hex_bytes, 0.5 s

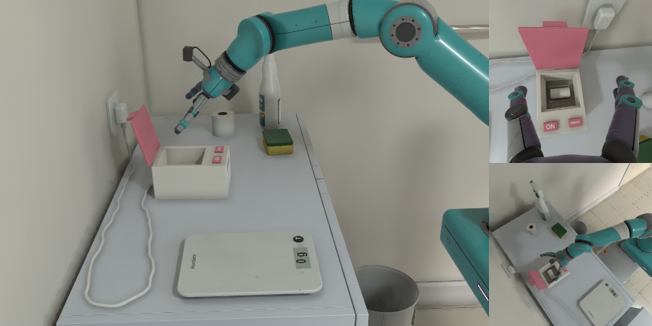R -130 355 1053, -68 71 19, 13 -15 98, 106, tips 0 -69 119, 10 68 121, -10 68 120. Camera 1320, -1 41 91, 100 3 0

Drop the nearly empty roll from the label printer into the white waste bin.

5EE87F75669C4BA83E002800800800800800800800800800
